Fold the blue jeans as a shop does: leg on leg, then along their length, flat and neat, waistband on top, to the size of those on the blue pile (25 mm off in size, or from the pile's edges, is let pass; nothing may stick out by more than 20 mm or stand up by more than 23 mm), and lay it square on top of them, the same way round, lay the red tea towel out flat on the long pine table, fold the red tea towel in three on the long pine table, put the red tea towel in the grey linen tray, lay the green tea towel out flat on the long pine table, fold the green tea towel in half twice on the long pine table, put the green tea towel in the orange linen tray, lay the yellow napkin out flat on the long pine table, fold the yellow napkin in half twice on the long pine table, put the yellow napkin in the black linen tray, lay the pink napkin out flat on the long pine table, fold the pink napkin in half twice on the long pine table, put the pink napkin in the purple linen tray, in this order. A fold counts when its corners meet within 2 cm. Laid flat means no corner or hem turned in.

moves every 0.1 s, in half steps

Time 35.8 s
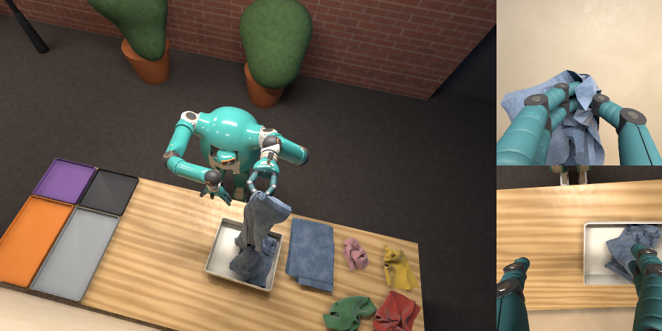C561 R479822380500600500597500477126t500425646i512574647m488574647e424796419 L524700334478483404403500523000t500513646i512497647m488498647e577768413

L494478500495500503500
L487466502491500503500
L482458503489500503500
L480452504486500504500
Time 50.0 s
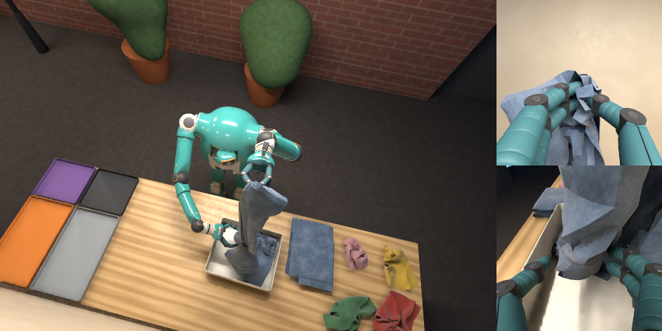C561 R506886348587547488486500401073t500454646i512544646m488544646e425856424 L518685335478469407403500523000t500513646i512497647m488498647e568762415

hold
hold
hold
hold
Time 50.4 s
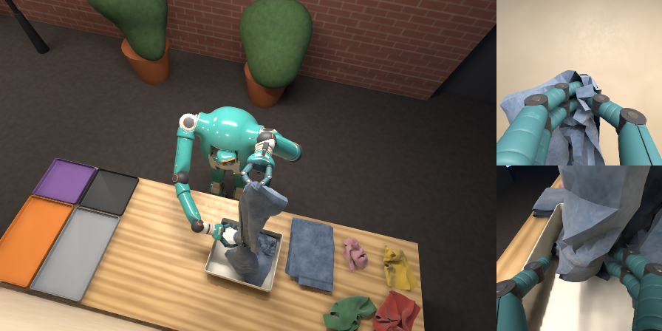C561 R506886348587547488486500401073t500454646i512544646m488544646e425856424 L518685335478469407403500523000t500513646i512497647m488498647e568762415

hold
hold
Rt500503499i500496500m500496500
Rt500504499i500495500m500495500
Rt500505499i500495500m500495500
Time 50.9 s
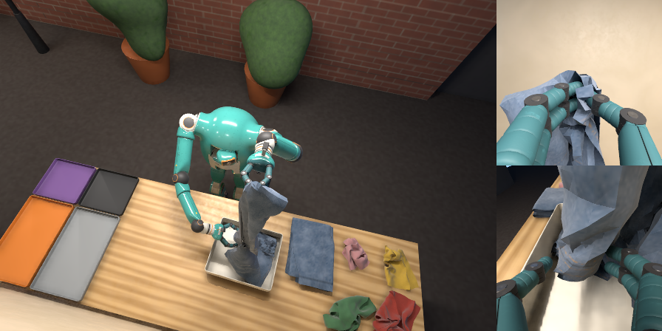C561 R506886348587547488486500401066t500457645i512540646m488540646e425856424 L518685335478469407403500523000t500513646i512497647m488498647e568762415

Rt500505500i500495500m500495500
Rt500505500i500495500m500495500
Rt500505500i500495500m500495500
Rt500505500i500495500m500495500
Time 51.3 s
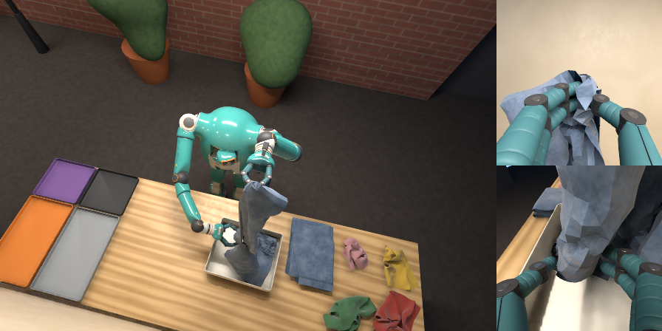C561 R506886348587547488486500401055t500463645i512535646m488535646e425856424 L518685335478469407403500523000t500513646i512497647m488498647e568762415

Rt500505500i500495500m500495500
Rt500505500i500495500m500495500
Rt500504500i500495500m500495500
Rt500504500i500495500m500495500
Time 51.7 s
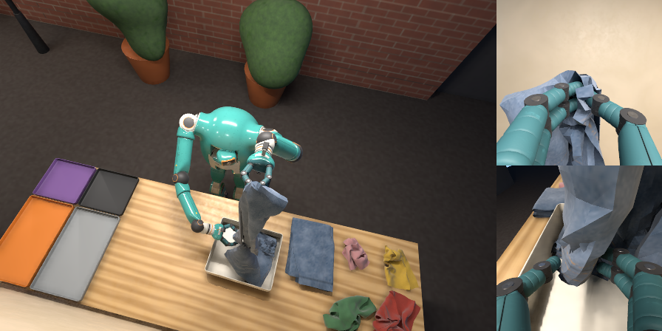C561 R506886348587547488486500401045t500468645i512530646m488529646e425856424 L518685335478469407403500523000t500513646i512497647m488498647e568762415

Rt500504500i500495500m500495500
Rt500504500i500495500m500495500
Rt500504500i500495500m500495500
Rt500504500i500495500m500495500
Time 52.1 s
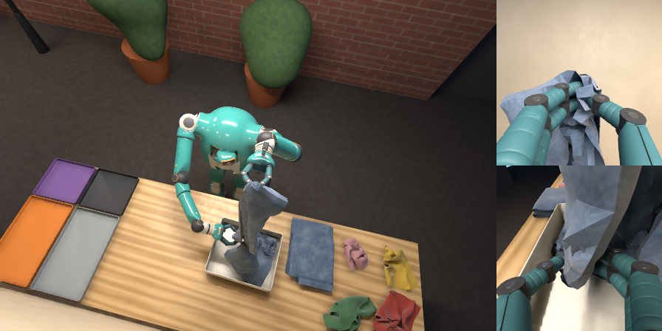C561 R506886348587547488486500401035t500472645i512525647m488524646e425856424 L518685335478469407403500523000t500513646i512497647m488498647e568762415

Rt500504500i500495500m500495500
Rt500504500i500495500m500495500
Rt500504500i500495500m500495500
Rt500504500i500495500m500495500
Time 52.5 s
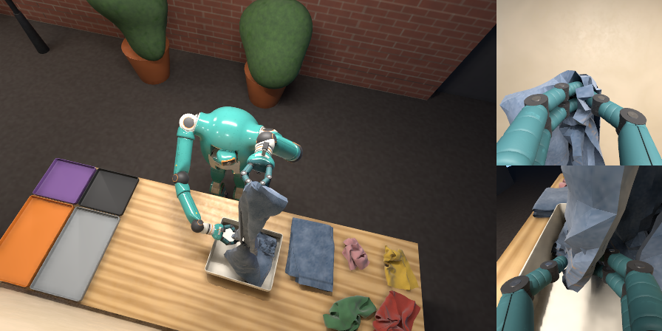C561 R506886348587547488486500401025t500477645i512520647m488518646e425856424 L518685335478469407403500523000t500513646i512497647m488498647e568762415

Rt500504500i500495500m500495500
Rt500504500i500495500m500495500
Rt500504500i500495500m500495500
Rt500504500i500495500m500495500
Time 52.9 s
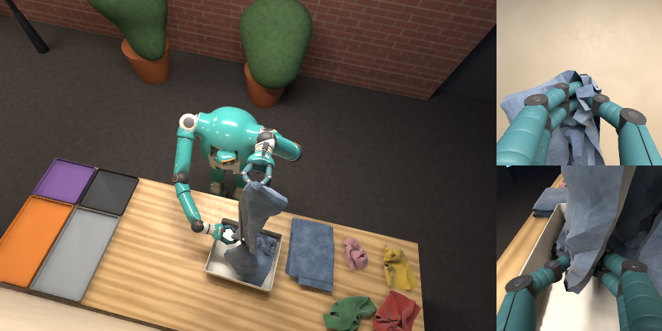C561 R506886348587547488486500401015t500481645i512514647m488513647e425856424 L518685335478469407403500523000t500513646i512497647m488498647e568762415

Rt500504500i500495500m500495500
Rt500505500i500494500m500495500
Rt500505500i500494500m500495500
Rt500505500i500494500m500494500
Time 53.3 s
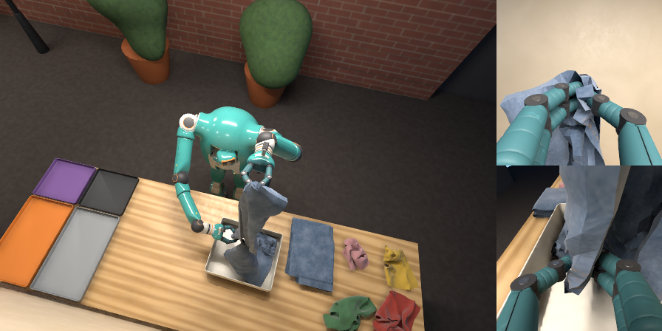C561 R506886348587547488486500401006t500485646i512509647m488508647e425856424 L518685335478469407403500523000t500513646i512497647m488498647e568762415

Rt500505500i500494500m500494500
Rt500506499i500493499m500493499
Rt500502499i500492499m500493499
Rt500512495i500490495m500490495
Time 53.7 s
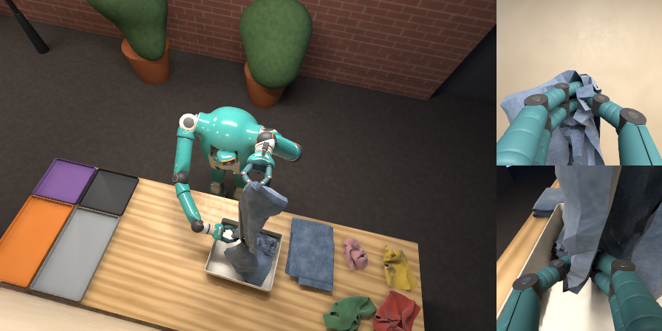C561 R506886348587547488486500401004t500485647i512506648m488506648e425856424 L518685335478469407403500523000t500513646i512497647m488498647e568762415

Rt500522489i500483491m500482491
Rt500531483i500478487m500477487
hold
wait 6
R495490503498502499500 L506510500502500501500
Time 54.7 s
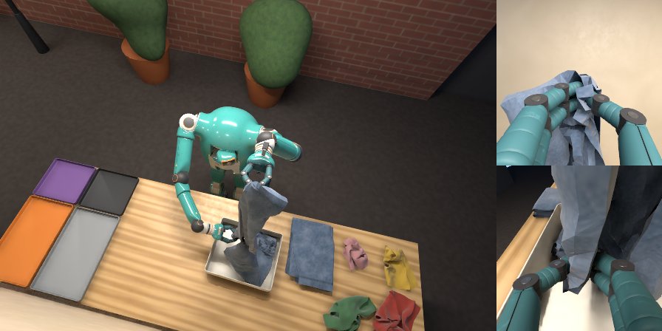C561 R506886348587547488486500401001t500487646i512504647m488505648e425856424 L518685335478469407403500523000t500513646i512497647m488498647e568762415

R485480506499506497500 L515524499504500499500
R477468512499508497500 L525542495507500498500
R472454516499510496500 L528558492511502497500
R467438519497514495500 L535576490516502497500
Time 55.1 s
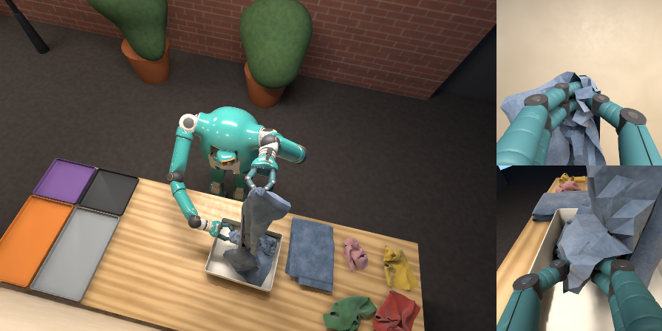C561 R502879350587545482480500402001t500487646i512504647m488505648e416858426 L523694334478475406403500523000t500513646i512497647m488498647e576766414

R462432521497516495500 L541588490516500497500
R463428524498516493500 L545594492518500497500
R465430524500516494500 L545594492518500495500
R466428520498516493500 L542592493518500495500
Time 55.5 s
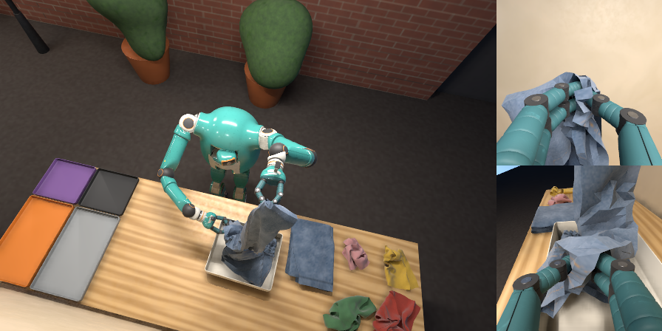C561 R494864355586542471468499405001t500487646i512504647m488505648e401856431 L532714332477488403403500523000t500513646i512497647m488498647e590775415

R467426517498516493500e456484517 L540590492520500496500
R470426515497516495500e462482513 L536594493520500496500
R475426513497516495500 L533598494518500495500
R482426509498516493500 L530600493518500495500
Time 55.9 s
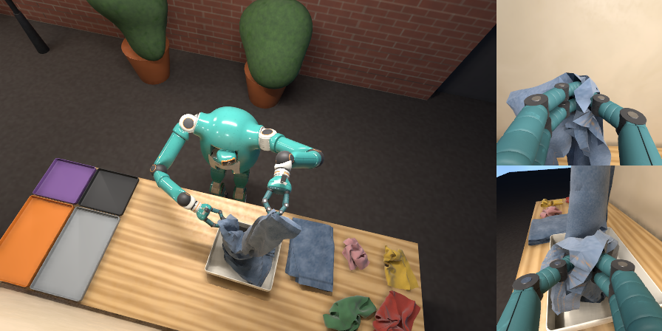C561 R487848358583538459456499410000t500487646i512504647m488505648e392852434 L540736330477502403403500523000t500513646i512497647m488498647e601782419

R487424508498516493500 L525592495518502495500
R492424506497516495500 L520590496520502496500
R495424503497516495500 L516592497520500496500
R496424499496516494500 L513596498520500496500
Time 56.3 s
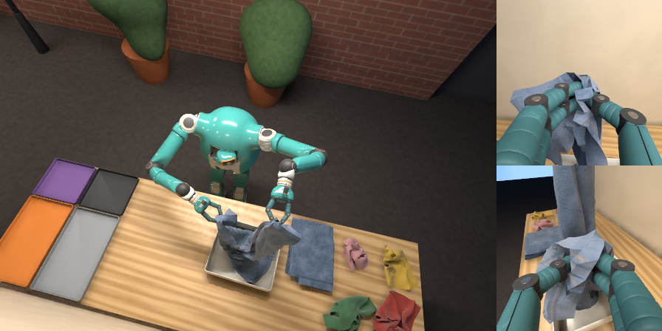C561 R485832358579534449446500416000t500487646i512504647m488505648e389844433 L545756329477516404403500523000t500513646i512497647m488498647e608788424

R498426499494514492500t500528485 L513598500521500494500e523512520
R500424500492514493500 L511598499518500495500
R500422500494514494500 L509596499518500495500
R504418501494514494500 L507596498520500496500
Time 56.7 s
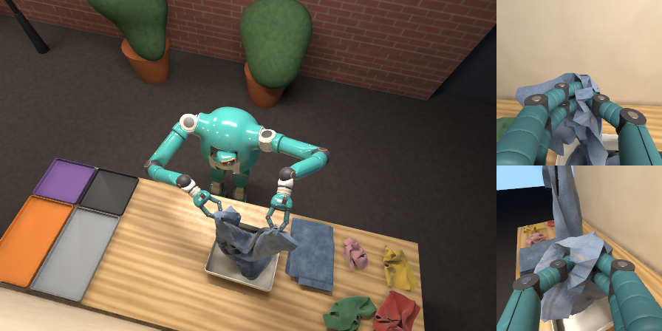C561 R485816358574528439437499422000t500488646i512505647m488505648e389838430 L547778329478531407403500523000t500513646i512497647m488498647e612791427

R504422499494514494500 L505598497520500496500
R506424500492514493500 L506598496520500496500
R508424501492514493500 L508596494518500495500
R510424501494514494500 L508600496519500494500
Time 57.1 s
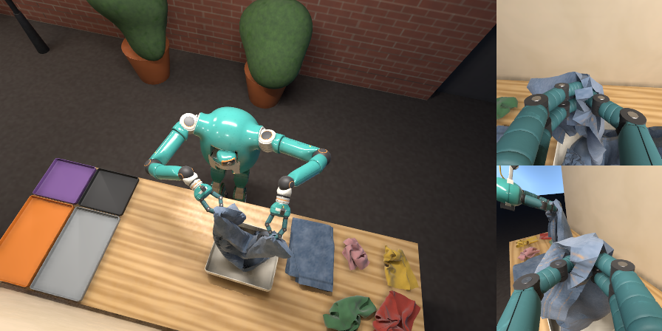C561 R486799357569522431429499429000t500488645i512505647m488505648e392830427 L549800328479545413403500523000t500513646i512497647m488498647e614795428

R512424502494514494500 L509602499521500494500
R515424501494516494500 L506604500520500496500e501510496
R517424499494516494500 L501606503520500496500
R519424500492514493500 L499604504518500495500
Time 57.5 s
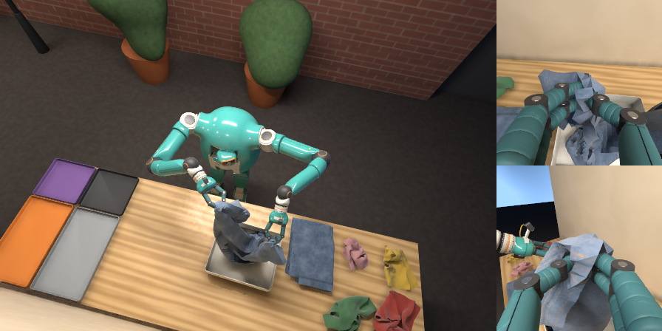C561 R489782357562516423422499438000t500488645i512505648m488505648e398819424 L550823328481558421403500523000t500513646i512497647m488498647e614797427

R516430495494514494500 L499608502518500495500
R516432495494514494500 L499592497516500497500
R517438499494512494500 L499576496514500496500
R515456501495508496500 L499556497511500497500
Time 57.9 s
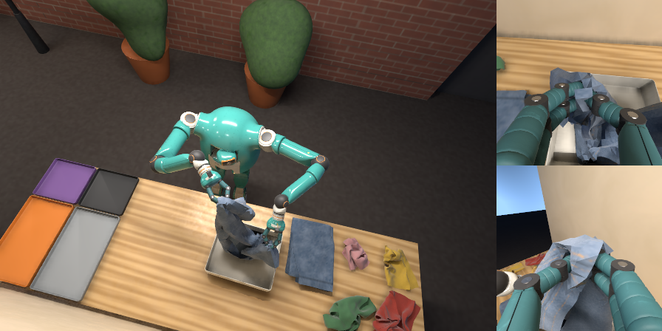C561 R493768356555510417416500445000t500488645i512505648m488505648e406810421 L550844328483568428403500523000t500513646i512497647m488498647e612802422

R511470499 L501534498507500498500
R506484500496502499500e515496494 L500514500
L499504502502500501500
hold
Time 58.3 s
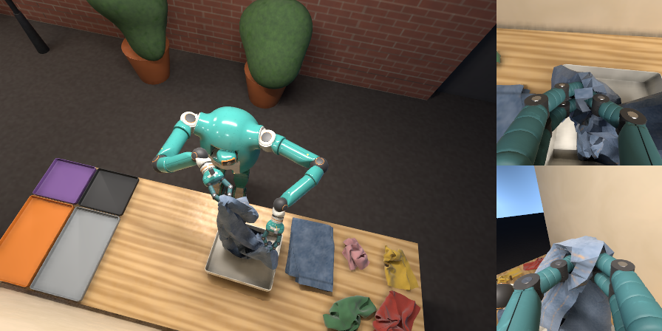C561 R495765356553509416415500447000t500488645i512505648m488505648e409808420 L550849328484570431403500523000t500513646i512497647m488498647e612804421

L500496500
hold
hold
hold
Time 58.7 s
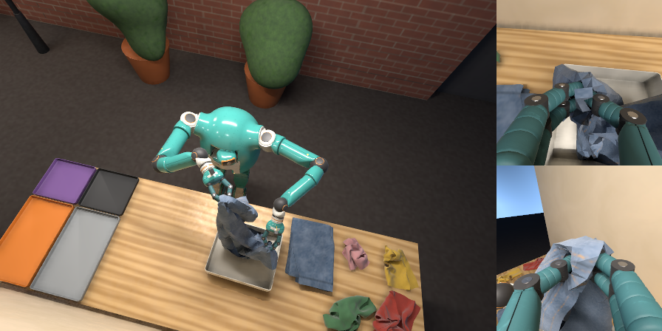C561 R494764356553509416415500447000t500488645i512505648m488505648e409808420 L550849327483570431403500523000t500513646i512497647m488498647e612804421

hold
hold
hold
hold
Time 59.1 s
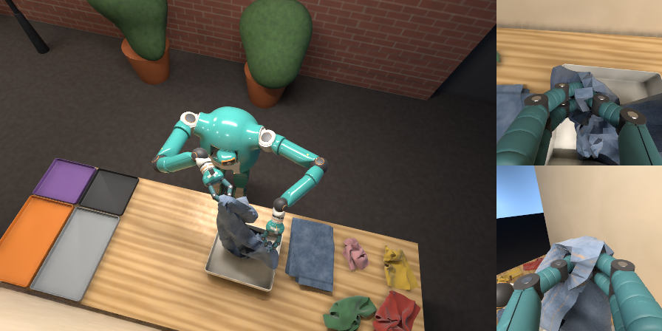C561 R494765356553509416415500447000t500488645i512505648m488505648e409808420 L550849327483570431403500523000t500513646i512497647m488498647e612804421

hold
hold
hold
hold
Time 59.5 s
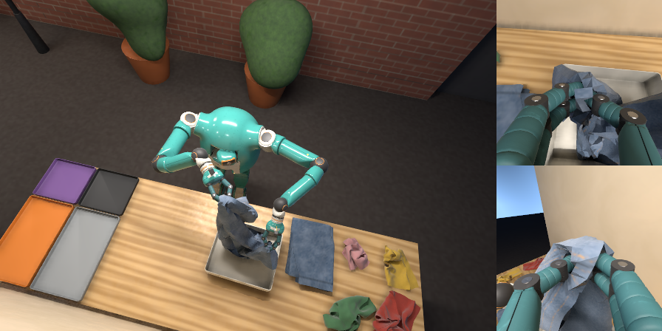C561 R494765356553509416415500447000t500488645i512505648m488505648e409808420 L550849327483570431403500523000t500513646i512497647m488498647e612804421

hold
hold
hold
hold
